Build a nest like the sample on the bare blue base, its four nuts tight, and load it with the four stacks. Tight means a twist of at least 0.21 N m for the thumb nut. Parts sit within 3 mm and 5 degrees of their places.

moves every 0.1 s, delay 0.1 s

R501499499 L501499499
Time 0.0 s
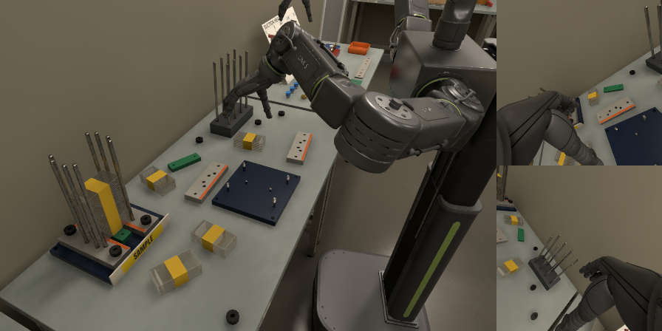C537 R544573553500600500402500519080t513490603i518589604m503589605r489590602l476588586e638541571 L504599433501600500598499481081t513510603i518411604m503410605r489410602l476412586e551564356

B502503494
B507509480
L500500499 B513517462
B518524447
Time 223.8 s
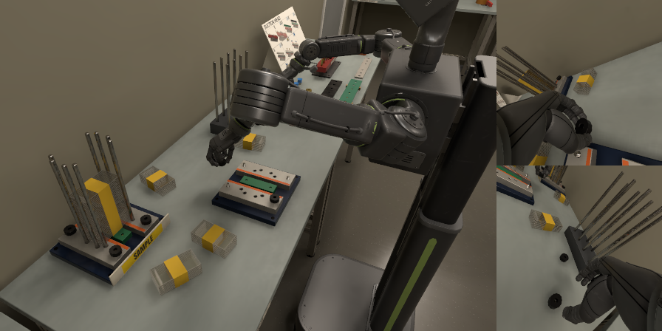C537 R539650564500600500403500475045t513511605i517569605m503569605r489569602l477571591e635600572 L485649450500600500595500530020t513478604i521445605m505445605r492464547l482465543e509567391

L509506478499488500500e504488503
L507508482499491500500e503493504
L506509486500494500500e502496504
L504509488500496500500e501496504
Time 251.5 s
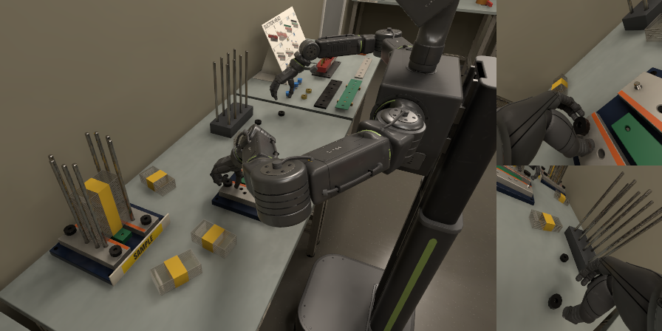C537 R539650563500600500403500475045t513511605i517569605m503569605r489569602l477571591e635600572 L490660439502600499595498470038t513486604i520436605m505436605r492466555l483467550e517594358

L500498499498437501500e477428590
L498496496497440502500e490434587
L499496494497449502500e498455569
L500497496497463501500e502474549
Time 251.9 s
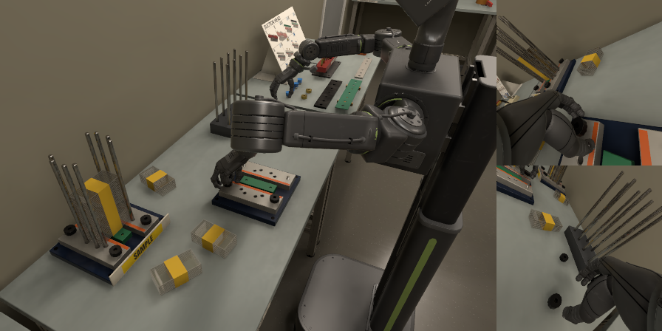C537 R539650564500600500403500475045t513511605i517569605m503569605r489569602l477571591e635599572 L490660440502600502591497542039t513486604i520436605m506434605r492466555l482467550e508575385

L500498497498479500500e502487528
hold
hold
L501499499
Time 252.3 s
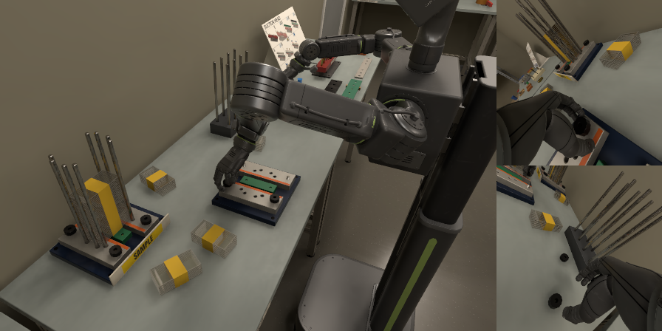C537 R539650564500600500403500475045t513511605i517569605m503569605r489569602l477571591e635600572 L490659439501600500572499569038t513486604i520436605m505436605r492466555l483467550e509568396

hold
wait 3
L500500498
L500501498
hold
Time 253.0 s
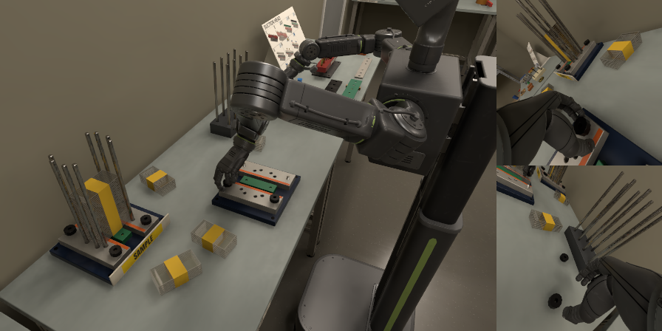C537 R539650564500600500403500475045t513511605i517569605m503569605r489569602l477571591e635600572 L490659439501600500572499569038t513486604i520436605m505436605r492466555l483467550e509568397

hold
hold
L500499499500504500500e502494503
L500498499500509500500e504488505
Le504488504
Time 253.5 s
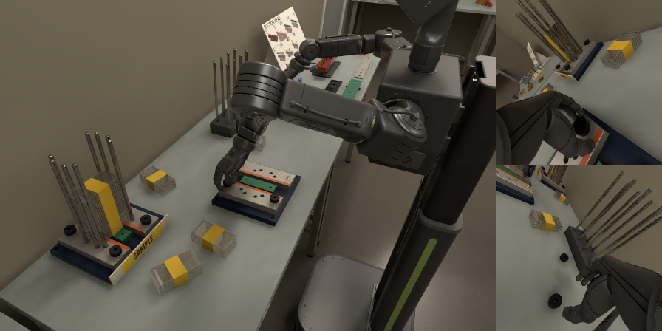C537 R539650564500600500403500475045t513511605i517569605m503569605r489569602l477571591e635600572 L490659439501600500573499568038t513486604i520436605m505436605r492466555l483467550e509568397

L501498499500505500500
hold
L501500499
hold
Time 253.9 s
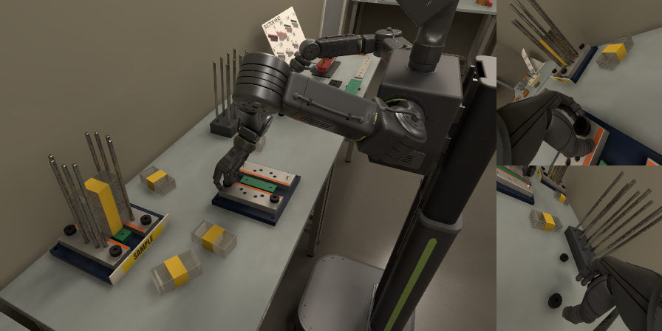C537 R539650564500600500403500475045t513511605i517569605m503569605r489569602l477571591e635600572 L490659439501600500578499563038t513486604i520436605m505436605r492466555l483467550e510564398

Lt500497500i499503500m500503500
Lt500495500i499505500m500505500
Li500505500
Lt500496500i500504500m500505500
Lt500496500i500504500m500505500
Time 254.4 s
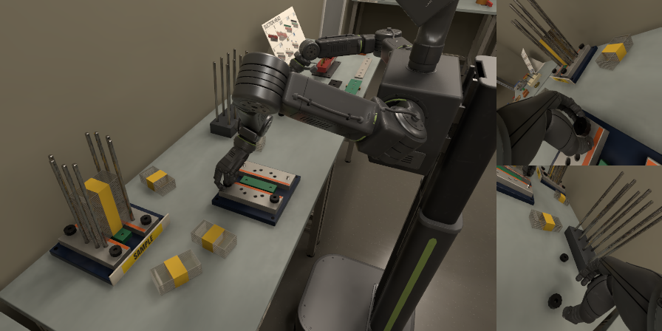C537 R539650564500600500403500475045t513511605i517569605m503569605r489569602l477571591e635600572 L490659439501600500578499563030t513482604i520440605m505440605r492466555l483467550e510565398

Li500504500m500505500
Lt500496500i500505500m501500500
Lt500499500i500499500m500499500
Lt500494499i499503499m500504499l500500499
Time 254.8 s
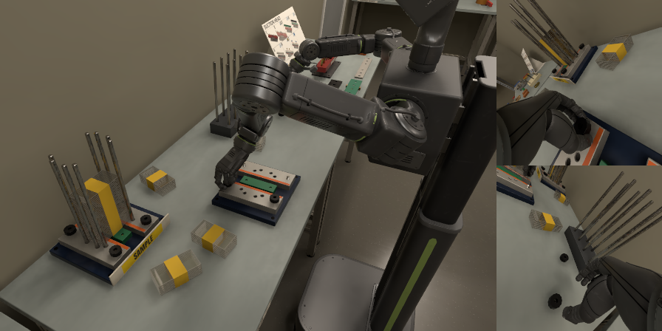C537 R539650564500600500403500475045t513511605i517569605m503569605r489569602l477571591e635600572 L490659439501600500578499563024t513479605i520443606m505442606r492466555l483467550e510565398

Lt500489497i499505498m500508497r500500497l500500498
Lt500491498m500507498
Lt501490497i499506498l500500498
Li499506499r500500498l500500498
Lm500506498r500500498
Lr500500498l501500498
hold
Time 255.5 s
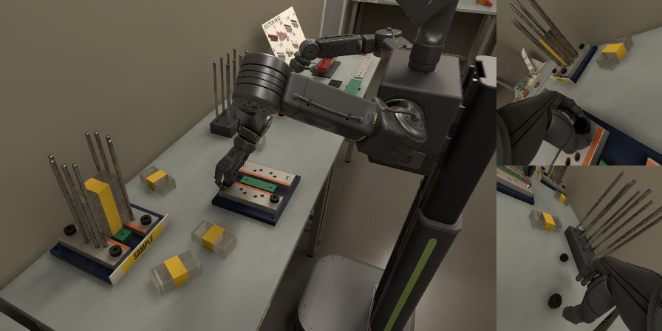C537 R539650564500600500403500475045t513511605i517569605m503569605r489569602l477571591e635600572 L490659439501600500578499563022t513478604i520444605m505444605r492466551l482467547e510565398

L500499499500501500500r500500498l500500498
L500499499500508500500
L500500499500517500500
L501500499501530500500r500499498l500499498
L501500499501539500500e503502468
